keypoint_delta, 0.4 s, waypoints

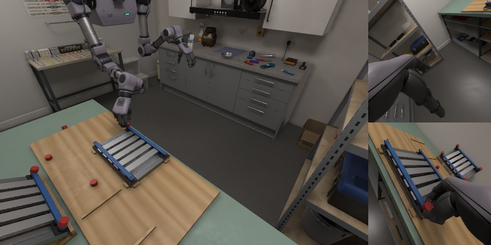R -288 566 747, 0 100 -1, -20 -1 -98, 17, tips 15 31 124, 22 64 126, 5 63 125, -11 40 63, -27 37 56. L 12 421 1278, 0 100 0, -75 0 66, 96, tips 15 12 123, 26 -105 124, 5 -106 125, -16 -106 122, -40 -102 103. Base. Camera 634, 1 60 80, 100 -2 0

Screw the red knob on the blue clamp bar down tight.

R500499500502501484497501517t504527489i499483494m500485493r500500496l500500498 L500500500 B501500500
